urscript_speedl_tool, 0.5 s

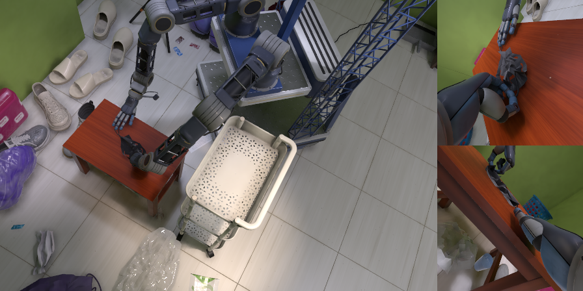R -175 1529 793, -12 95 -29, -45 -31 -84, 25, tips 46 87 62, 23 121 81, 4 129 86, -15 121 82. L -97 1486 559, 7 100 -5, 81 -8 -59, 0, tips 14 -33 91, 16 -43 92, 6 -38 54, -8 -36 48. Camera 1842, 14 90 41, 99 -16 0

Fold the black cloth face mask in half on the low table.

speedl(in_tool([-0.001, -0.001, 0.001, 0.00, 0.00, 0.00]), a=5) # right
rq_move(223) # right
set_thumb([0.000, 0.000, 0.000]) # right
set_index([0.000, 0.000, 0.000]) # right
set_middle([0.000, 0.000, 0.000]) # right
set_ring([0.002, 0.000, 0.001]) # right
speedl(in_tool([0.047, 0.041, -0.014, -0.31, 0.00, 0.00]), a=5) # left
rq_move(255) # left
set_thumb([0.000, 0.000, 0.000]) # left
set_index([0.000, 0.000, 0.000]) # left
set_middle([0.000, 0.000, 0.000]) # left
set_ring([0.000, 0.000, 0.000]) # left
